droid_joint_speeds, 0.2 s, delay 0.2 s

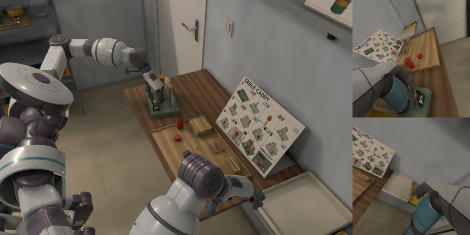R joints 112 75 -39 106 79 -94 25, 675 -496 337, 0 0 -100, 100 0 0, 119, tips 21 -14 152, 30 130 154, 6 130 155. L joints 143 82 -106 116 106 -55 -24, 635 362 88, 0 1 -100, -60 80 0, 23, tips 23 -37 153, 34 -80 155, 9 -79 154. Torso joints 287. Camera 386 -908 1122, 21 71 -67, 96 -28 0

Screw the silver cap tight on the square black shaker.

[0.05, -0.01, -0.01, -0.01, 0.01, -0.03, 0.00, 0.00, 0.000, 0.000, 0.000, 0.000, 0.000, 0.000, 0.000, 0.000, 0.000, 0.13, -0.25, -0.16, -0.34, 0.63, -0.53, -1.28, 0.94, 0.000, 0.000, 0.000, 0.000, 0.000, 0.000, 0.000, 0.000, 0.000, -0.016]
